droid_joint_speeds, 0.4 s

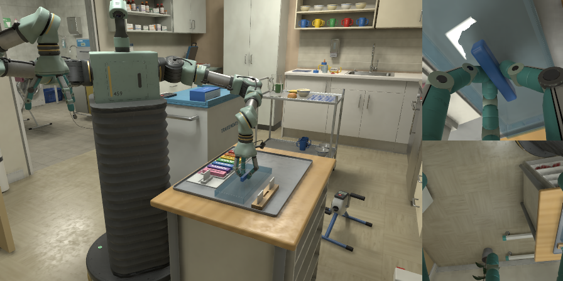R joints 104 53 -71 121 -123 143 107, 374 -253 392, 0 0 -100, 0 100 0, 142, tips 0 -82 147, 71 41 147, -71 41 147. L joints 57 68 -78 104 -133 88 51, 413 405 46, 0 0 -100, 78 63 0, 8, tips 0 17 146, 6 -7 143, -6 -7 143. Torso joints 370. Base. Camera 1453 -160 584, -88 35 -31, 37 93 0

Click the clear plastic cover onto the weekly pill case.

[0.00, 0.00, 0.00, 0.00, 0.00, 0.00, 0.00, 0.00, 0.000, 0.000, 0.000, 0.000, 0.000, 0.000, 0.000, 0.000, 0.000, 0.02, 0.01, 0.01, 0.02, 0.00, 0.03, -0.01, 0.92, 0.000, -0.004, -0.003, 0.003, 0.004, 0.004, -0.006, 0.006, 0.003, 0.000, 0.000, 0.000, 0.000]
